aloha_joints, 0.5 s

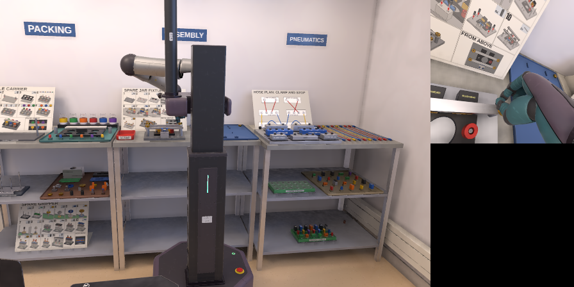R joints -76 87 -65 117 122 33 -35, 497 103 83, 0 1 -100, 93 -37 0, 0, tips 22 53 118, 18 55 123, 6 45 62, -10 43 56, -22 42 51. Torso joints 837. Base. Camera -1489 188 472, 96 -15 -25, -15 -99 3
[-1.326, 1.510, -1.134, 2.037, 2.123, 0.579, -0.615, 0.00, 0.022, 0.053, 0.118, 0.018, 0.055, 0.123, 0.006, 0.045, 0.062, -0.010, 0.043, 0.056, -0.022, 0.042, 0.051, 0.837, 0.000, 0.000, 0.000]

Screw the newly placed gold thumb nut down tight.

[-1.323, 1.514, -1.147, 2.064, 2.147, 0.606, -0.650, 0.06, 0.015, 0.026, 0.124, 0.015, 0.068, 0.125, 0.006, 0.043, 0.070, -0.010, 0.040, 0.062, -0.021, 0.040, 0.056, 0.837, 0.000, 0.000, 0.000]
